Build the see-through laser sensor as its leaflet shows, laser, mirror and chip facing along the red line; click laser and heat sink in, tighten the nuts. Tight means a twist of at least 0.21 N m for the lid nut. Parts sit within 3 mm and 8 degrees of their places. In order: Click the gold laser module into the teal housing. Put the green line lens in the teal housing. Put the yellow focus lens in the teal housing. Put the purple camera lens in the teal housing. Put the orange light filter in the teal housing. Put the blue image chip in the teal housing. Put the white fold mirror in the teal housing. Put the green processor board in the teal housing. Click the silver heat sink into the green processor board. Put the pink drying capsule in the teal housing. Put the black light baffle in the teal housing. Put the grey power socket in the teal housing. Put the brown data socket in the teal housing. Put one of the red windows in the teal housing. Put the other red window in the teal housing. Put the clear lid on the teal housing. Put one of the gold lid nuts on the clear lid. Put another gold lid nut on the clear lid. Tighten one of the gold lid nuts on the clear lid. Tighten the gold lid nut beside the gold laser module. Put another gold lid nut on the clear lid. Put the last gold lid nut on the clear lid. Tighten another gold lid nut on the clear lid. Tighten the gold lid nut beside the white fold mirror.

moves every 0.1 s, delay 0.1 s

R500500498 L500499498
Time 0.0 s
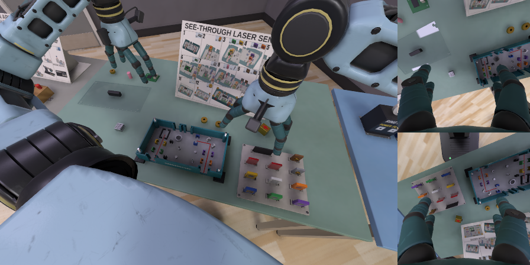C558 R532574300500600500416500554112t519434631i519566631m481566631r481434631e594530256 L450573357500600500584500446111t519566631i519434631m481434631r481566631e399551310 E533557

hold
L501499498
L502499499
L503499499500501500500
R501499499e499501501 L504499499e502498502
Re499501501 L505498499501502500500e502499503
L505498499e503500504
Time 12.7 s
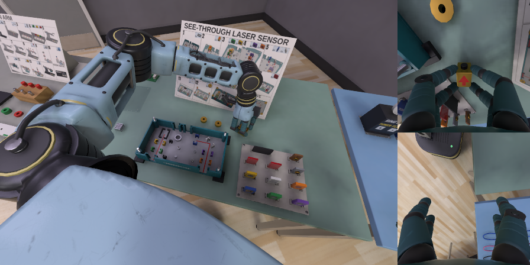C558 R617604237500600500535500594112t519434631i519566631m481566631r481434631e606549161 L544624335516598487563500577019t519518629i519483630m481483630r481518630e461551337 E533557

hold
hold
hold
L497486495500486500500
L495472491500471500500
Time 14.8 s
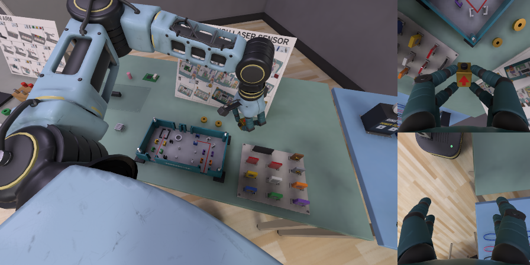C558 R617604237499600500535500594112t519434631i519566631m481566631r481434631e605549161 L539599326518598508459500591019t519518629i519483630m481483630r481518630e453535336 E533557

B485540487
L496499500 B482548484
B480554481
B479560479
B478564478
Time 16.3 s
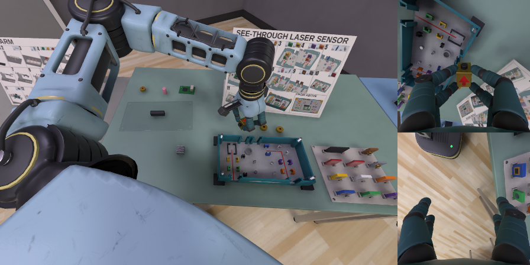C558 R618603237500600500535500594112t519434631i519566631m481566631r481434631e609549161 L540599326519598508459501591019t519518629i519483630m481483630r481518630e456535335 E533557

hold
Lt499483493i501530483m501529484r501470484
hold
hold
hold
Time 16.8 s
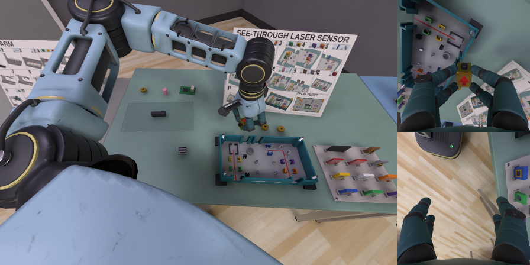C558 R617604237500600500535500594112t519434631i519566631m481566631r481434631e605549161 L539599326518598508459500591019t518519629i519483630m481483630r481518630e454535336 E533557

hold
hold
hold
E498499
E481494
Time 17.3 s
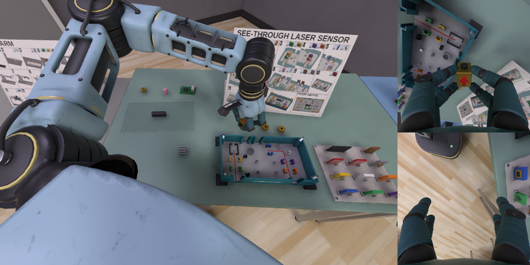C558 R618604237500600500535500594112t519434631i519566631m481566631r481434631e606549161 L539599326518598508459500591019t518519629i519483630m481483630r481518630e454535336 E533557

E451485
E418475
E396468
E394467
E413473
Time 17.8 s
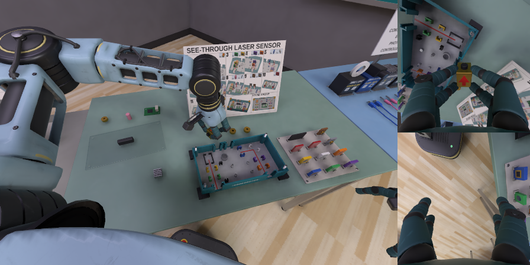C552 R610605273500600500503500600112t519434631i519566631m481566631r481434631e623551197 L507601332515598514431500573019t518519629i519483630m481483630r481518630e423537314 E514551

hold
hold
hold
hold
hold
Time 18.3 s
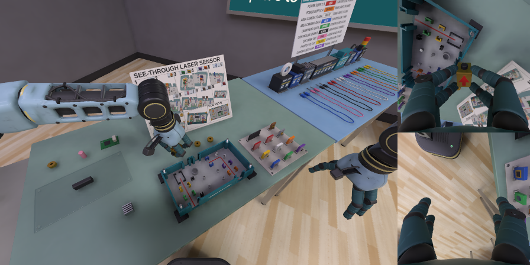C548 R597607296500600500479500598112t519434631i519566631m481566631r481434631e628552226 L483602329511598517416500554019t518519629i519483630m481483630r481518630e406538292 E500547

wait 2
R498492509501499498500t500508500i500492500m500492500r500508500 L500495489500491500500
R498486521501497497500t500512500i500488500m500488500r500512500 L501494480500481500500
R496487538502494493500t500511500i500489500m500489500r500511500 L502503474500467500500
R496494550503490490500t500511499i500489499m500489499r500511499 L502517475500456500500
R494504559504488487500t500511500i500489500m500489500r500511500 L502530479499448500500e518502511
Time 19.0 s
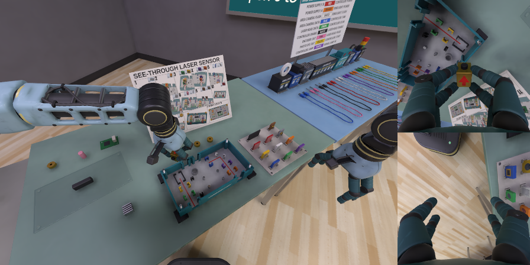C547 R596604305504600501475500597092t519446631i519554632m481554632r481446632e628552234 L483602324507598519406500533019t518519629i519483630m481483630r481518630e406537291 E500547

R494510564506486485500t500511500i500489500m500489500r500511500 L501536484499445500500
R494516564507485484500t500512500i500488500m500488500r500512500 L501537489500448500500
R494520561508485484500t500512500i500489500m500489500r500511500 L500536492500454500500
R494523552507487487500t500512500i500489500m500489500r500511500 L500533495500465500500
R495524543507490490500t500512500i500488500m500488500r500512500e484504536 L499528497500477499500
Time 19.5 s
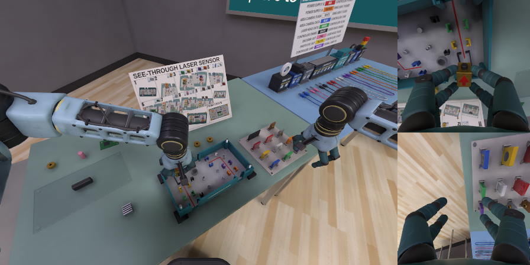C548 R595609330523597510457501590057t519465631i519538631m481538631r481462631e624552258 L483617318492598518407500463019t518519629i519483630m481483630r481518630e414540296 E500547

R497524531505493493500t500512500i500488500m500488500r500512500 L499518498500488499500
R498522521t500512500i500488500m500488500r500512500
R499515511t500506500i500489500m500489500r500511500
R499508504t500504500i500494500m500494500r500506500
Ri500498499m500498499r500502499
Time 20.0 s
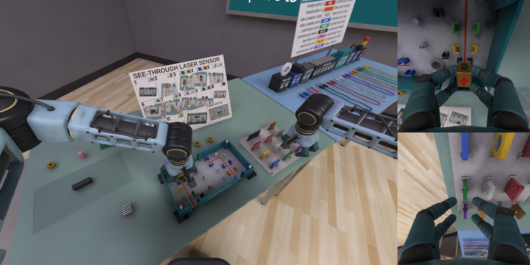C548 R594617341529594516450501587026t519480631i519523632m481523632r481477632e619554268 L483623318490598517414500449019t518519629i519483630m481483630r481518630e417544298 E500547

Rt500506499i500493498m500493498r500507498
Rt500501500i500498500m500498500r500502500
Rt500499500
L499500500497500502500
L500502501492500505500
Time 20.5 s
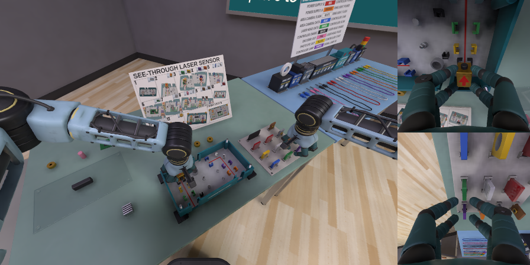C548 R594618342529594517450500586018t519483631i519518631m481518631r481482631e619554269 L483623318490598517414500449019t518519629i519483630m481483630r481518630e417544298 E500547

L501503501490500506500
L501503501492500504500
hold
L499501501
L499500501
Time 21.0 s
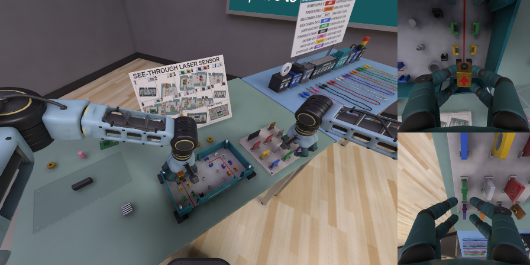C548 R594618342529594517450500586020t519482631i519518631m481518631r481482631e619554269 L483624318485599507414490450019t518519629i519483630m481483630r481518630e421545299 E500547

L500500502
L499501502502500499500
L499501500505500498500
L498503498509500496500
L497504496511500495500e490495496
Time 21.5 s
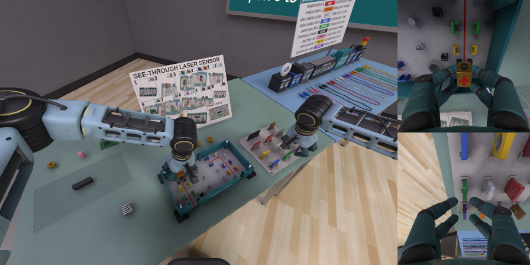C547 R594618342529594517450500586020t519482631i519518631m481518631r481482631e619554269 L484625319486599510414492450019t518519629i519483629m481483630r481518630e420546299 E500547

L498504496510499495500
L498504497507500497500
hold
hold
hold
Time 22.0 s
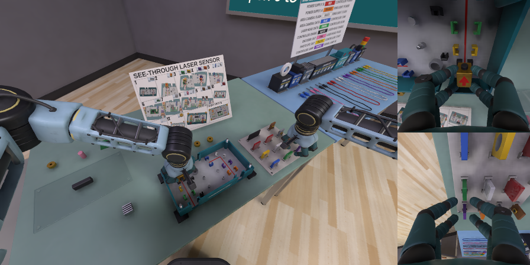C547 R594618342529594517450500586020t519482631i519518631m481518631r481482631e619554269 L483625318490598520414502449019t518519629i519483629m481483630r481518630e418544298 E500547

hold
L499501498
L499498498
L499496498
L499494498
L499494498
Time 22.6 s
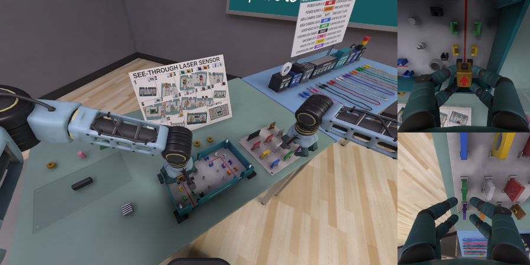C548 R594618342529594517450500586020t519482631i519518631m481518631r481482631e619554269 L483624318490598520414502449019t518519629i519483629m481483630r481518630e417543298 E500547

hold
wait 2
R499500499
hold
L500500500496499502500
L500501502489499505500t501483494i500529484m500530483
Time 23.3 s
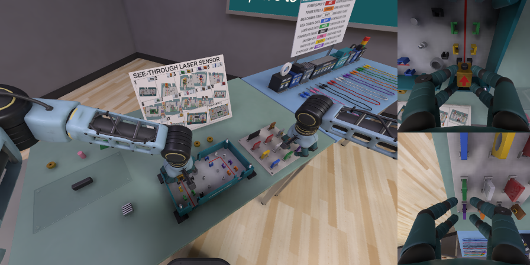C548 R594618342529594517450500586020t519482631i519518631m481518631r481482631e619554268 L483623318490597520414502449019t518519629i519483629m481483630r481518630e417543298 E500547

L501503503486500506500
L501503502489500504500
hold
L500501501
hold
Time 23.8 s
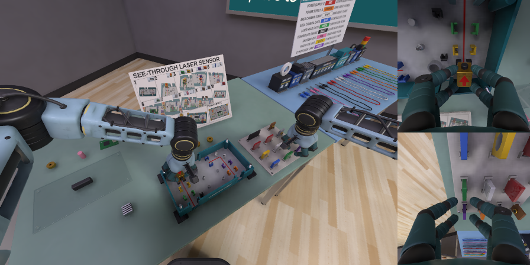C548 R594618342529594517450500586020t519482631i519518631m481518631r481482631e619554268 L483624318485599507414490449019t519519629i519483629m481484629r481518630e421545299 E500547

L500500502
L499500501502500499500
L499501500505500498500
L498502498509500496500
L497504497512500495500
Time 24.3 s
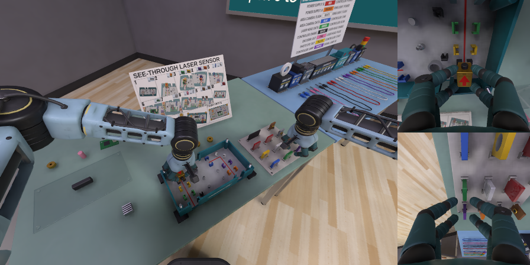C547 R594618342529594517450500586020t519482631i519518631m481518631r481482631e619554269 L484624319485599508414491449019t519519629i519483629m481484629r481518630e421545299 E500547

L497504496511500495500
L498504497
hold
hold
hold
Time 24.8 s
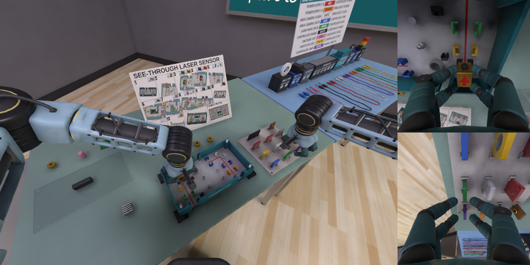C547 R594618342529594517450500586020t519482631i519518631m481518631r481482631e619554269 L483625318490598520414502449019t519519629i519484629m481484629r481518630e417544298 E500547

L499501499
L499499499
L499496499
L499494499
hold
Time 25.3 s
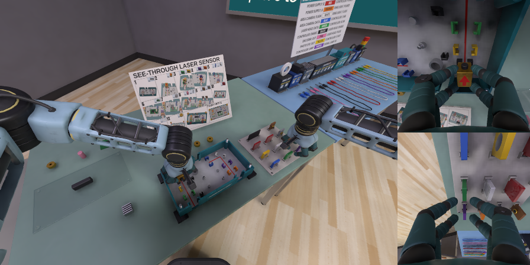C548 R594618342529594517450500586020t519482631i519518631m481518631r481482631e619554269 L483624318490598520414502449019t519519629i519484629m481484629r481518630e417544298 E500547

Lt499482493i500528485m500528484
hold
hold
hold
L500500502492500504500
L501501504486500507500
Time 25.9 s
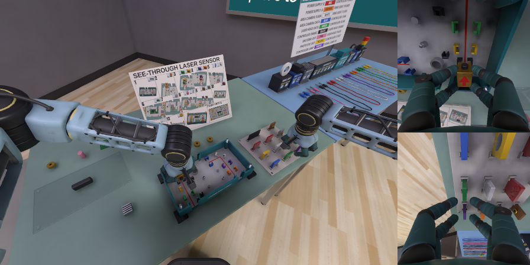C548 R594618342529594517450500586020t519482631i519518631m481518631r481482631e619554269 L483623318490598520414502449019t518519629i519484629m481484629r481518630e417543298 E500547

L502501504486501507500
L502502502
hold
L499501502
L499500502
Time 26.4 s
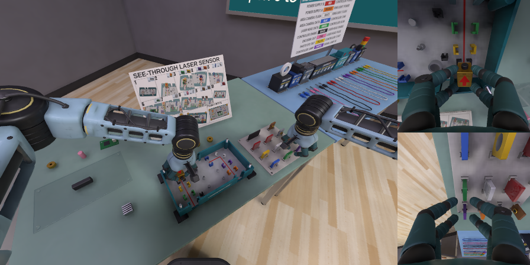C547 R594618342529594517450500586020t519482631i519518631m481518631r481482631e619554269 L484624319484598506414489450019t518519629i519484629m481484629r481519630e422545300 E500547

L499500503
L499501502504499499500e500498500
L498502501507499497500
L497504499510499495500
L496505498511500495500
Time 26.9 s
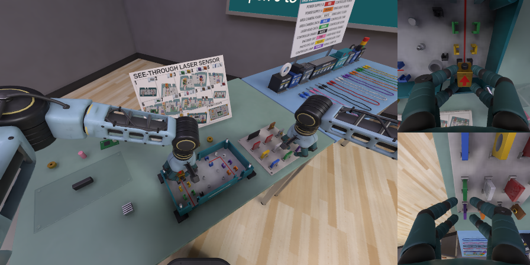C547 R594618342529594517450500586020t519482631i519518631m481518631r481482631e619554269 L484625320484598509414491450019t518519629i519484629m481484629r481519630e421545300 E500547

L497505498509500496500
L497504498
Li500528486m500528485r500469483
hold
hold
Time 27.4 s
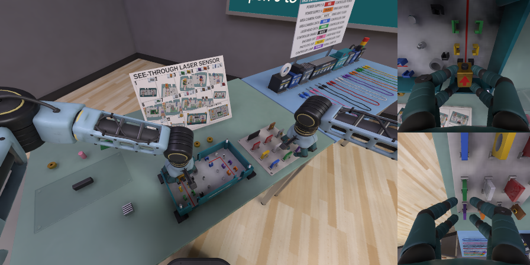C547 R594619342529594517450500586020t519482631i519518631m481518631r481482631e619554269 L483625319490598520414501449019t518519629i519484629m481484629r481519630e418545299 E500547

L498501499
L498498499
L498495498
L498493498
hold
hold
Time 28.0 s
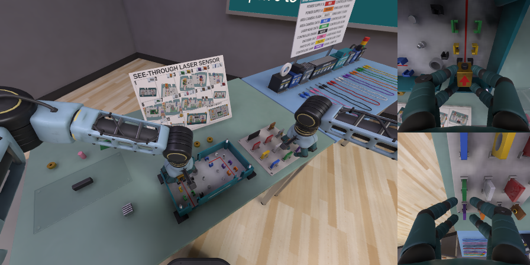C548 R594619342529594517450500586020t519482631i519518631m481518631r481482631e619554269 L483624318489598520414501449019t518519629i519484629m481484629r481518630e418544298 E500547

hold
hold
hold
L500500499495500502500
L500500500491500504500e512501504
L501501501488499506500
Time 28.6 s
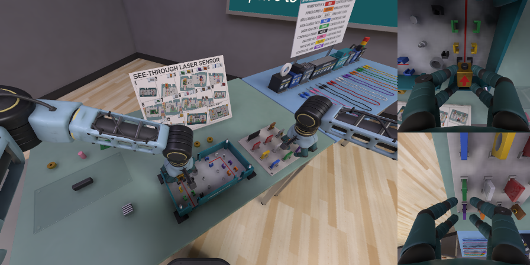C548 R594619342529594517450500586020t519482631i519518631m481518631r481482631e619554269 L483624318489597520414501449019t518519629i519484629m481484629r481518630e418544298 E500547

L501501502488499506500
L501502501491499504500
L500502501
L499502501
L499501502
